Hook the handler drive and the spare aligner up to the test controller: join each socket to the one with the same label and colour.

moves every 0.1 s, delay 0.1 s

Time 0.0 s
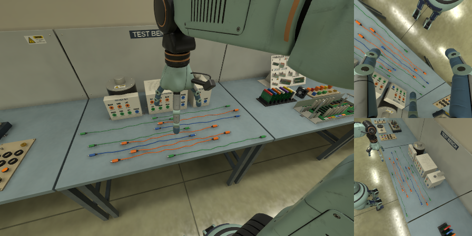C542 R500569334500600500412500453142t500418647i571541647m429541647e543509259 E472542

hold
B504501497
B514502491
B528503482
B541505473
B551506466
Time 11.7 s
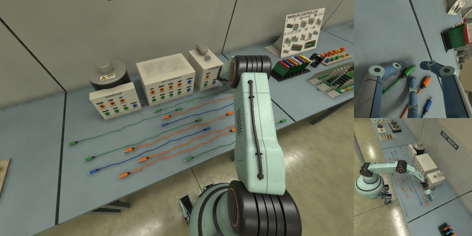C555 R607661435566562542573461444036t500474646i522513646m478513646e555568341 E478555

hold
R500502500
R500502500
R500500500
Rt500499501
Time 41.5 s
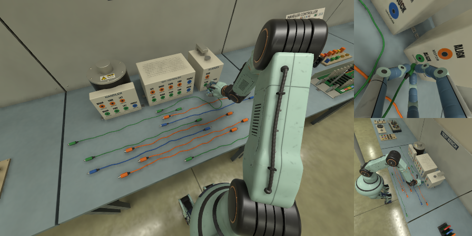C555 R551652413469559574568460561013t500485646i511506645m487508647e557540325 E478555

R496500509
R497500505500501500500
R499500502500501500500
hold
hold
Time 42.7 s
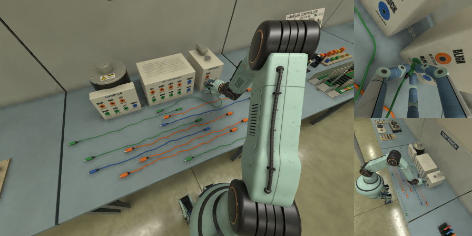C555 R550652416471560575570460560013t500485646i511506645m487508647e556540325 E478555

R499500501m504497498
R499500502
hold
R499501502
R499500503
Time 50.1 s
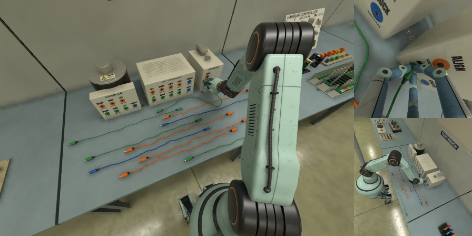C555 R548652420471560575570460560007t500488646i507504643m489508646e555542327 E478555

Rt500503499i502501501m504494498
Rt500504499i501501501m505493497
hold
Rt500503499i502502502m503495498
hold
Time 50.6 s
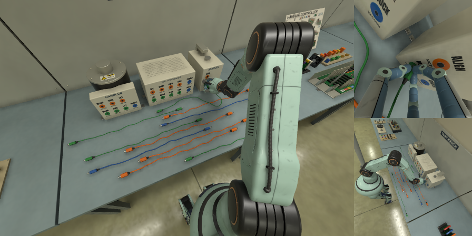C555 R548652420471560575570460560007t500487646i507504643m489508646e555542327 E478555

hold
hold
hold
hold
hold
hold
Rt500504498i499499499m504494497
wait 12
Rt500506498i498499499m506492497
Rt500508496i495497497m508491494
Rm509490494
Rt500508496
Rt500509496i496498498m510489494
Rt500511495i494497497m513488492
Rt500513494i492495495m515487490
Rt500513493
Rm515486489
hold
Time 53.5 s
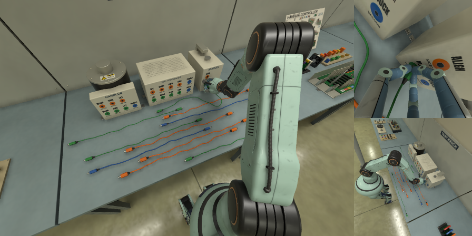C555 R548652420471560575570460559004t500488646i504502642m489507646e555542327 E478555

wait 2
R500501501
hold
Rt500514492i490495493m517485487
R499501502t500516491i488494491m519483485
Rt500518489i486493489m521482483
Rt500517490i486493490
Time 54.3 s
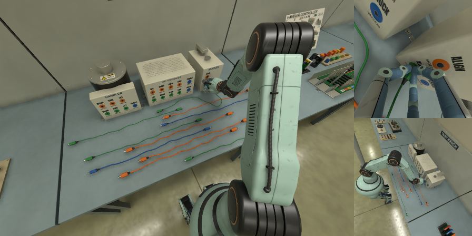C555 R548652420471560575570460559003t500488646i503502642m489507646e555542327 E478555

hold
Ri487493491
Ri489493492m523486484
R499501502
hold
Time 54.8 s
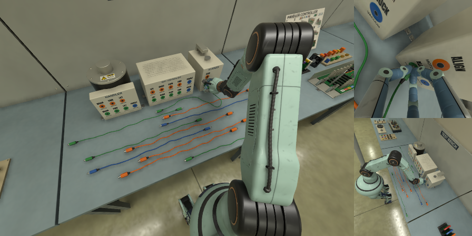C555 R548652420471560575570460559000t500490645i501501640m490507646e555542327 E478555

hold
Rt500513493i492494494m518486487
Rt500510494i495496496m514488489
Rt500508496i497498498m512490492
Rt500507497i499499499m510491493
Rt500506498i500499500m508491494
Rt500505498i501500501m507492495
hold
Rt500504498i501500501m506493496
Ri501500501
R499501501t500502499i504502502m503495497
R499501500t500496501i510505504m496498500
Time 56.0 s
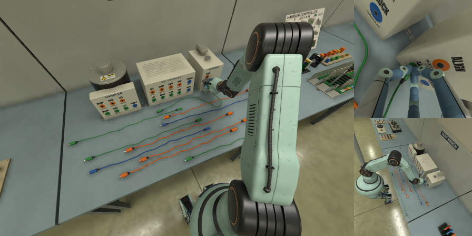C555 R548652420471560574570460559001t500490645i503502642m492508646e555542327 E478555

Rt500491502i514508505m491501501
Rt500490502m490501501
Rt500491501i508505502m490502501
Rt500497500i509505502m492501501
Ri509505502m498500500
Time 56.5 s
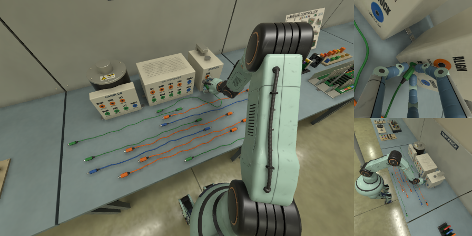C555 R548652420471560575570460559020t500479647i512507645m482510646e555542327 E478555

Rt500498500i513507503m498501500
Ri514508503
Ri514508504m500501500
R499499503i514508504m500501500
Ri515508504
Ri515509504
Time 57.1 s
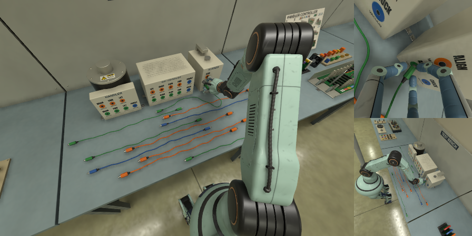C555 R548652419471560575570460559027t500477647i516509645m480511647e555542327 E478555

Ri516510504
Ri516510504
Ri517510505
Ri517511505
Ri518511505
Ri519511505
Ri519512505
R498498504i520512505
R500498501i520513506
R501499497501500500500i521513506
R501501497505500502500
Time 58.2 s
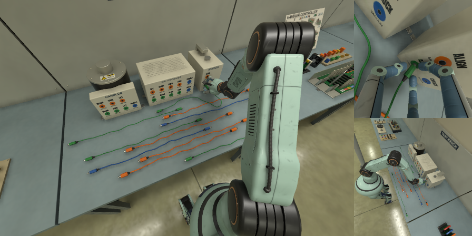C555 R549652418471559575570460559032t500477647i522513647m480512647e555541326 E478555

R501503500510499504500
R501504501512499504500
R501504501512499504500i511506502
R500503500512499505500i508505501
R500504500513499505500i505503501
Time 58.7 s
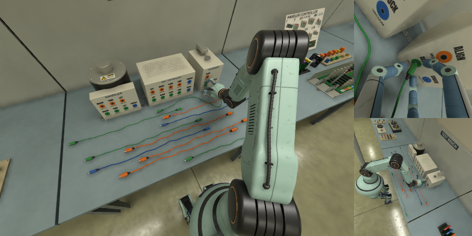C555 R549654417466543583572455553038t500477647i530517650m480512647e558547330 E478555

R501504500513500505500i501501500
R501504499512500505500i497498500
R501503499508500503500i490494498
Ri489493497
Ri491494497
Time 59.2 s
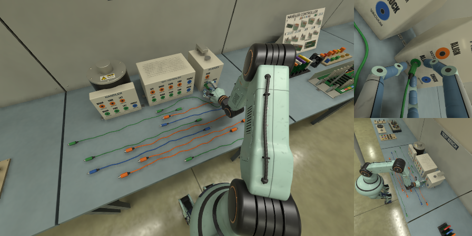C555 R550655417463525590575451544036t500477647i527516649m480512647e561557335 E478555

Ri495497498
hold
hold
R500500499t500503499i497498499m503498499
R500500498t500505498i494496498m506496498
R500500498t500505500i496498500m504498500
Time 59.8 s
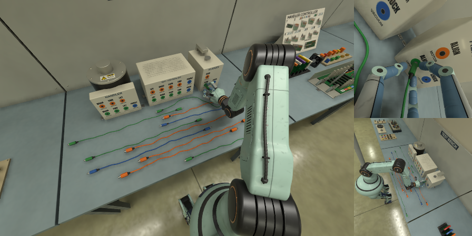C555 R550655417463524590575451544028t500478646i520511646m481511646e562557335 E478555

Ri497498501m503498501
Rt500503501i498499501m502499501
Rt500504500i496498500m504498500
Rt500505500i495497500m505497500
Rt500505500
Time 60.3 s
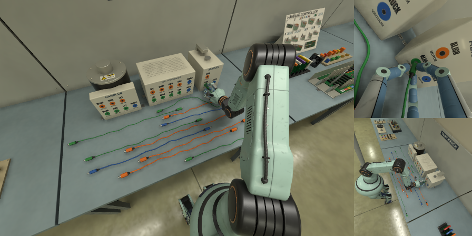C555 R550655416463524590575451544016t500485646i514508647m486508647e562557335 E478555

Rt500505500i496498500m499500500
Rt500501499i498499499m503498498
Rt500504498i494497497m508496496
Ri495497497
Rm507496497
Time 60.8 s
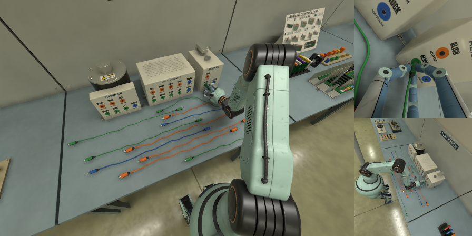C555 R550655416463524590575451544012t500487647i512507647m487507647e562557335 E478555

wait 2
R500499500t500508496i490494494m512493494
Rt500514492i482490488m519489488
R499499500t500519489i477487483m525486483
R499499499m524486483
hold
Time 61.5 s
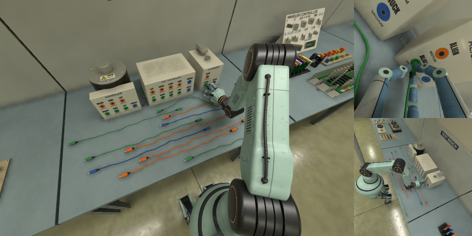C555 R550655416463524590575451544009t500488646i511506646m489507646e561557335 E478555

Rt500518489i476487483m525485482
Rt500517490i477487484m524485483
Rt500518489i476487483m525485482
Rt500521487i473485480m528483478
Rt500523485i471484476m530482475
Rt500524484i470483475m532481473
R500500500
R499500500
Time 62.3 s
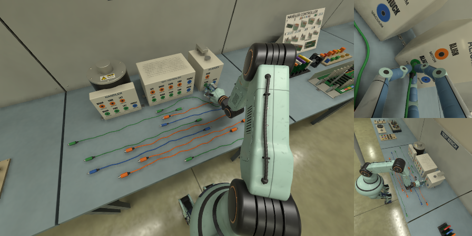C555 R549654416463524590575451544008t500489645i510506645m489507646e561557335 E478555

R499500501t500522486i472485478m529482476
Rt500516491i478488485m523485483
Rt500518490i476488484m525484482
Rt500520487i474486480m528483478
Rt500523485i471485477m530481475
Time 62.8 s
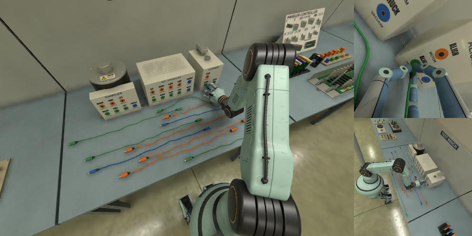C555 R549654416463524590575451544008t500489646i510506646m489507646e561557335 E478555

Rt500524484i470484475m531481473
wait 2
R499500501
R499500502
hold
R499500502
hold
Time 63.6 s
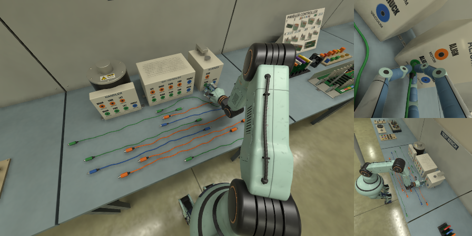C555 R549654417463524590575451544008t500489645i510505645m489507646e561557335 E478555

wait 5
R499500503i470485476m531480474
hold
R498500503
R498500504
hold
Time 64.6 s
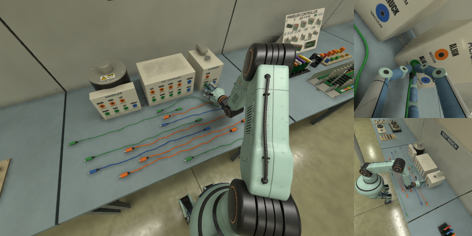C555 R549654417463524590575451544008t500489645i510506645m489507646e561557335 E478555

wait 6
R499501504i469486476
hold
R499502504
hold
hold
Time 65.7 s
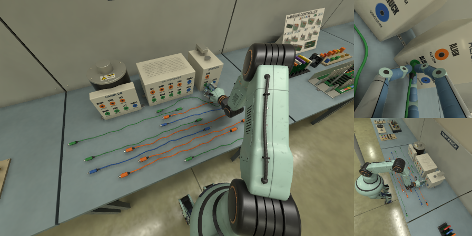C555 R549654417463524590575451544008t500489645i510506645m489507646e561557336 E478555

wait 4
R498501505
R498502505
R498502505
R498502506
hold
hold
hold
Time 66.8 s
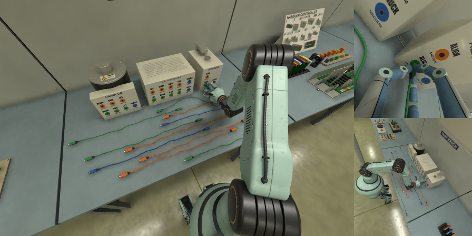C555 R549654418463524590575451544008t500489645i510506645m489507646e561557336 E478555

hold
hold
hold
R499502505
hold
R498502506
hold
R498502506
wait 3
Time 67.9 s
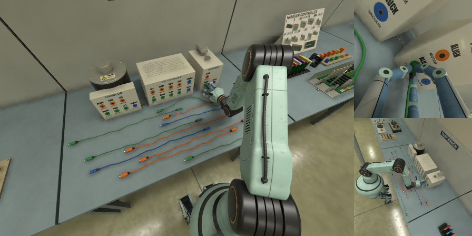C555 R549654419463524590575451544008t500489645i510506645m489507646e561558336 E478555

hold
hold
Rt499523485i469487476m531480473
R498503506
R498503507
hold
Rt500524484i470483475m532482473
R498503508
hold
hold
hold
hold
hold
R498503508
R498503509
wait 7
R498503507
R499502505
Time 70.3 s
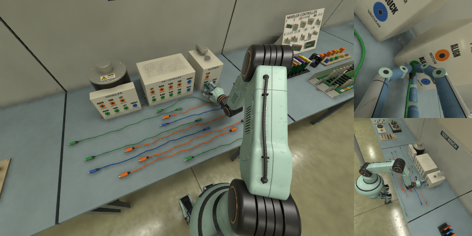C555 R549654419463524590575451544008t500489645i510505645m489507646e561558337 E478555

R499501503
R499501501t500519489i476487483m525485482
R499501501t500507497i491495495m509494495
R499501500t500499500i501500500m499500500
Rt500497500i503502500m498501500
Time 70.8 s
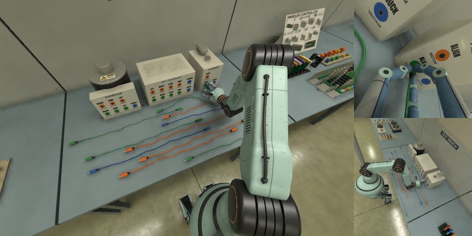C555 R549654418463524590575451544009t500488646i511506646m488507646e561557336 E478555

R500500500t500495500i504502500m496502500
R503499495t500491500i507504500m494503500
R505496488i507504501m494503500
R506488483t500495501i505503501m496502500
R505480481i502502501
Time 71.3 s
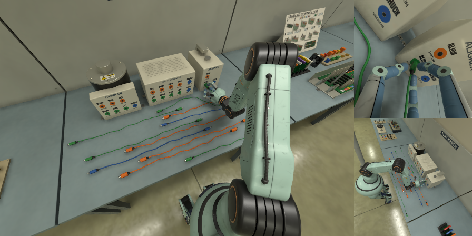C555 R550653414463524590575451544026t500479646i518510646m482511646e562556334 E478555

R504475481
R504477483
R502486490
R500495496500499500500
R500500500
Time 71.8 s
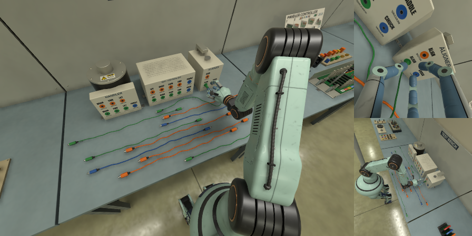C555 R552643406463524590575451544028t500478647i519511647m481511646e563545328 E478555

hold
hold
hold
R493499496499497499500
R485498491497493498500
R477496485495489497500
